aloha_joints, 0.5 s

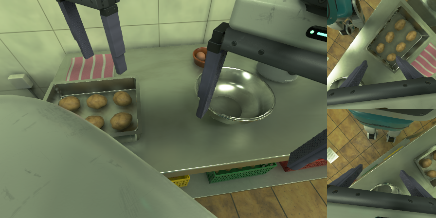R joints 118 9 -80 101 -60 97 -83, 304 25 254, 0 0 -100, 0 100 0, 128. L joints 2 114 25 121 -55 99 -137, 302 348 249, 0 0 -100, -6 100 0, 98. Torso joints 371. Camera 131 45 455, 51 39 -77, 60 -80 0
[0.041, 1.985, 0.441, 2.113, -0.960, 1.728, -2.399, 0.77, 2.066, 0.160, -1.402, 1.769, -1.039, 1.694, -1.456, 1.00, 0.371]

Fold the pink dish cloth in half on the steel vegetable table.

[0.507, 1.867, -0.176, 1.971, -1.190, 1.776, -2.474, 0.22, 2.065, 0.161, -1.403, 1.772, -1.040, 1.693, -1.455, 1.00, 0.372]
